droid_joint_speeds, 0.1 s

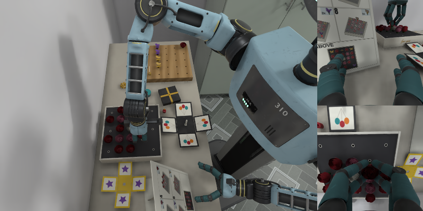R joints -64 147 33 109 -79 45 171, 428 -197 874, 0 0 -100, 35 94 0, 6, tips 19 -11 130, 19 12 130, -19 14 130, -19 -13 130. L joints -46 30 -31 116 -146 -15 -125, 275 64 815, 80 -54 -26, -56 -83 0, 112, tips 19 66 131, 19 -66 131, -19 -66 131, -19 66 131. Torso joints 737. Base. Camera 483 142 1642, -20 -49 -85, -92 39 -1

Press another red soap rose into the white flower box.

[0.00, 0.00, 0.00, 0.00, 0.00, 0.00, 0.00, 1.00, 0.000, 0.000, 0.000, 0.000, 0.000, 0.000, 0.000, 0.000, 0.000, 0.000, 0.000, 0.000, 0.00, 0.00, 0.00, 0.00, 0.00, 0.00, 0.00, 0.00, 0.000, 0.000, 0.000, 0.000, 0.000, 0.000, 0.000, 0.000, 0.000, 0.000, 0.000, 0.000, 0.000, 0.000, 0.000, 0.00]
